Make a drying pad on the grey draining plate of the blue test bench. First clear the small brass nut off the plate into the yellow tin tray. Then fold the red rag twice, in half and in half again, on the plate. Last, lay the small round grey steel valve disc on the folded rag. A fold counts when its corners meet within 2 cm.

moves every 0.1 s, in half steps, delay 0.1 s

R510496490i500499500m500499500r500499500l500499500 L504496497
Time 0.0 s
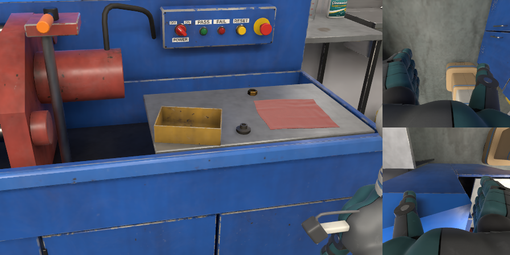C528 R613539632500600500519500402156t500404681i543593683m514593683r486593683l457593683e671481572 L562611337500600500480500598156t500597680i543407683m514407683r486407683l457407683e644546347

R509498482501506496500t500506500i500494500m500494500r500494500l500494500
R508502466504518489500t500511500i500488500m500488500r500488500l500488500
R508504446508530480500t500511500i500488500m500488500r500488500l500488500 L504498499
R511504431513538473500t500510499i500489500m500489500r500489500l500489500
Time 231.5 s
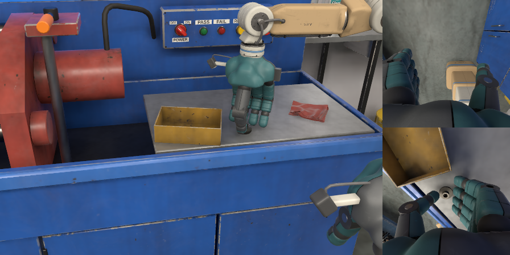C528 R539616482498600496540504592035t500468680i543529683m514529683r486529683l457529683e623542496 L562601337500600500480500598156t500597680i543407683m514407683r486407683l457407683e645538347

R502496502
R502498502t500502500i500497500m500497500r500497500l500497500
R502496500t500504500i500495500m500495500r500495500l500495500
hold
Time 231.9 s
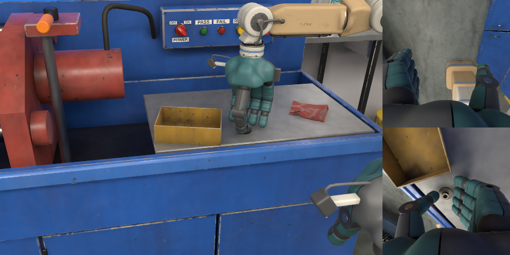C528 R538616483498600496540504592033t500469680i543528683m514528683r486528683l457528683e623542496 L562601337500600500480500598156t500597680i543407683m514407683r486407683l457407683e645538347

Rt500504500i500495500m500495500r500495500l500495500
Rt500504500i500495500m500495500r500495500l500495500
Rt500504500i500495500m500495500r500495500l500495500
Rt500504500i500495500m500495500r500495500l500495500
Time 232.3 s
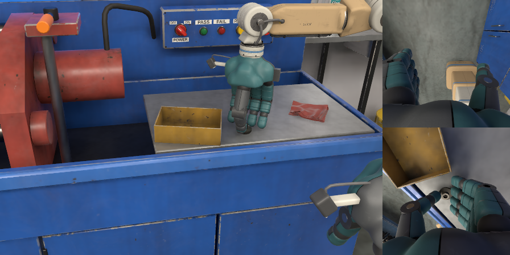C528 R538616483498600496540504592023t500473680i543522683m514522683r486522683l457522683e623542496 L562601337500600500480500598156t500597680i543407683m514407683r486407683l457407683e645538347

Rt500504500i500495500m500495500r500501500l500495500
Rt500499500i500495500m500495500l500495500
Ri500495500m500495500l500495500
Ri500495500m500495500r500503500l500495500
Ri500495500m500495500l500495500
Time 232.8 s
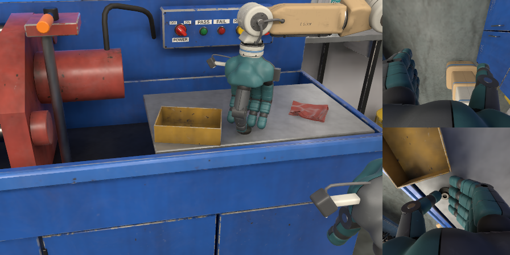C528 R538616483498600496540504592018t500473680i543517684m514517684r486517684l457517684e623542496 L562601337500600500480500598156t500597680i543407683m514407683r486407683l457407683e645538347

Ri500495500m500495500l500495500
Ri500494500m500494500l500494500
hold
Ri500494500m500494500l500494500
Ri500494500m500494500l500494500
Rt500501500
Ri500494499m500494499l500494499
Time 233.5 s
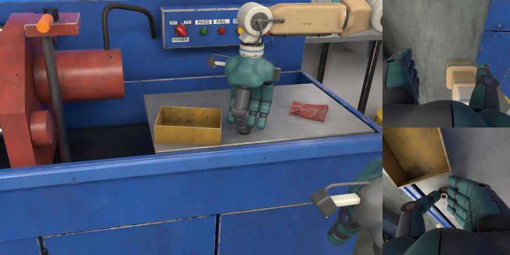C528 R538616483498600496540504592016t500472680i543514684m514514684r486514684l457514684e622541496 L562601337500600500480500598156t500597680i543407683m514407683r486407683l457407683e645538347

Rt500504499i500497499m500497499r500497499l500497499
Rt500508497i500496498m500496498r500496498l500496498
Rt500512496i500495498m500495498r500495498l500495498
hold
hold
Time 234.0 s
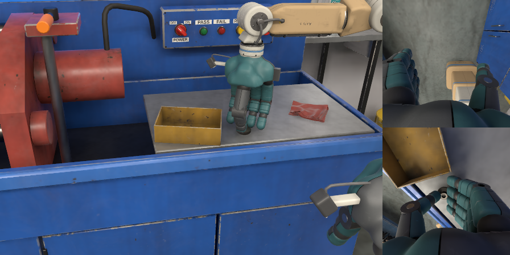C528 R538616483498600496540504592014t500472680i543512684m514512684r486512684l457512684e622541496 L562601337500600500480500598156t500597680i543407683m514407683r486407683l457407683e645538347

Rt500510497
R504496499
hold
R504494499
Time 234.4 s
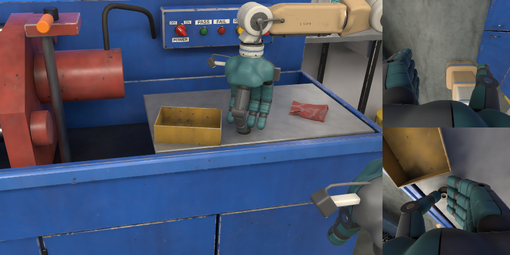C528 R538615483498600496540504592013t500473680i543512684m514512684r486512684l457512684e622541496 L562601337500600500480500598156t500597680i543407683m514407683r486407683l457407683e645538347

hold
R506492501t500508498
R506490501t500506499i500497499m500497499r500497499l500497499
R504488499t500504499
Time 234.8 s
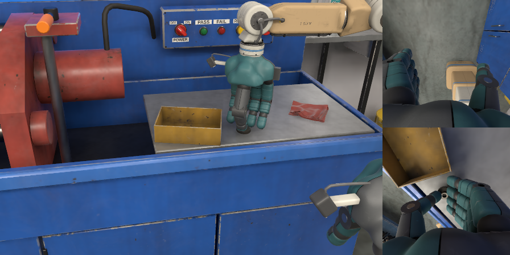C528 R538615483498600496540504592012t500474679i543512684m514512684r486512684l457512684e623542496 L562601337500600500480500598156t500597680i543407683m514407683r486407683l457407683e645538347

R504484499t500505499
R504482499
R504486499t500505499i500497499m500497499r500498499l500497499
R504488499t500505498i500497499m500497499r500497499l500497499
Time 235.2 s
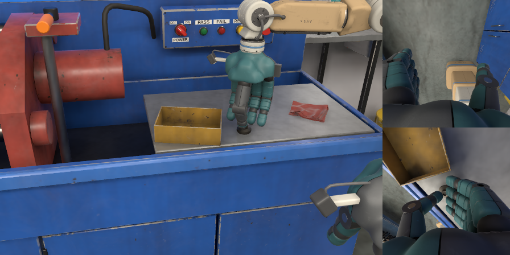C528 R538613483498600496540504592006t500478679i543510683m514510683r486510683l457510683e623542497 L562601337500600500480500598156t500597680i543407683m514407683r486407683l457407683e645538347

R504490499t500501502i500498501m500498501r500498501l500498501
Rt500500502
Rt500500502
Rt500502501
Rt500501501i500509500m500509500r500509500l500509500
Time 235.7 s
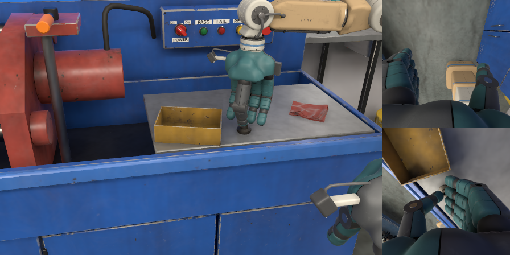C528 R538612483498600496540504592002t500479680i543508684m514508684r486508684l457508684e623542497 L562601337500600500480500598156t500597680i543407683m514407683r486407683l457407683e645538347

R504492499502502500500t500495501i500512500m500512500r500512500l500512500
R504492497504506499500t500489500i500516499m500516499r500516499l500516499
R504494497504508499500t500489500i500513500m500513500r500513500l500513500
R506496497504508497500i500510500m500510500r500510500l500510500
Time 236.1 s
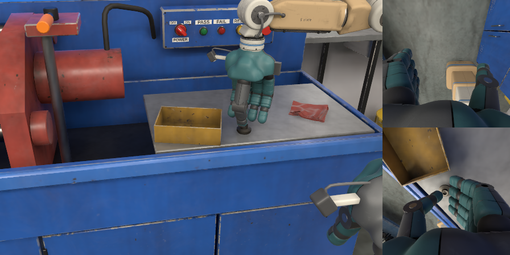C528 R538612483498600497542503591015t500477681i543518684m514518684r486518684l457518684e622541496 L562601337500600500480500598156t500597680i543407683m514407683r486407683l457407683e645538347

R504496499504508497500
R504496499506508497500
R504498499506508499500
R504500497504506499500
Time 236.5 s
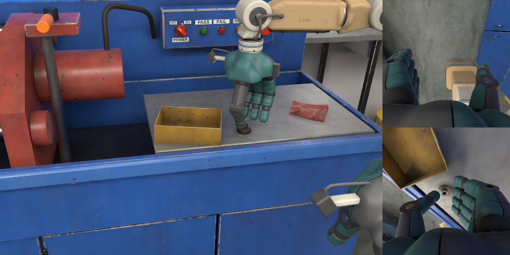C528 R538612483501600501548499588033t500469681i543528684m514528684r486528684l457528684e621540494 L562601337500600500480500598156t500597680i543407683m514407683r486407683l457407683e645538347

R506506497
R506508497
R506508501
R504506501
